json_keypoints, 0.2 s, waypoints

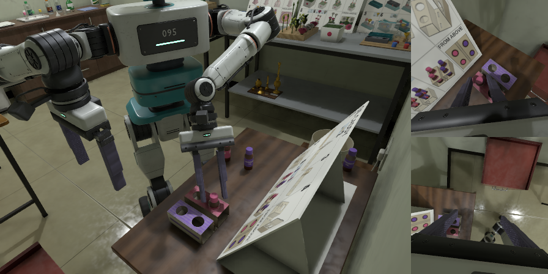R 534 -309 198, -1 2 -100, -89 -45 0, 128. L 613 -75 78, 51 -13 -85, -25 -97 0, 42. Camera 1035 -267 582, -75 32 -58, 42 91 -5
{"right": {"points": [535.1, -311.7, 318.3, 600.0, -275.9, 198.3, 468.0, -342.7, 198.3]}, "left": {"points": [551.1, -59.3, 180.1, 604.8, -105.6, 78.4, 620.6, -45.3, 78.4]}}

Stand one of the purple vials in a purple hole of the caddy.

{"right": {"points": [530.8, -295.1, 315.3, 591.8, -258.4, 196.3, 471.3, -327.6, 194.3]}, "left": {"points": [544.3, -57.5, 192.1, 597.9, -103.9, 90.4, 613.8, -43.6, 90.4]}}
